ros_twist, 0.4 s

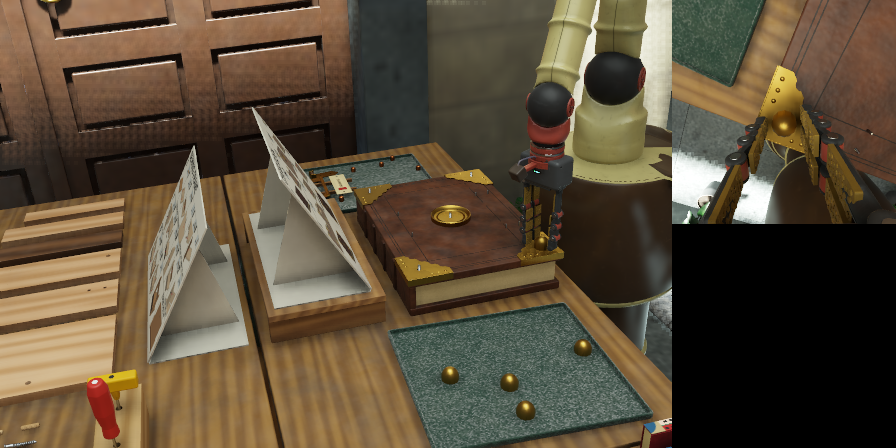R 382 204 974, 0 0 -100, 23 -97 0, 39. Base. Camera 1263 1250 1720, -34 -82 -46, -91 42 -7

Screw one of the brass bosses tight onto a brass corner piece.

twist: {linear: {x: 0.000, y: 0.000, z: 0.000}, angular: {x: 0.00, y: 0.00, z: 0.00}}
gripper: {position: 0.024}
cmd_vel: {linear: {x: 0.000, y: 0.000}, angular: {z: 0.000}}
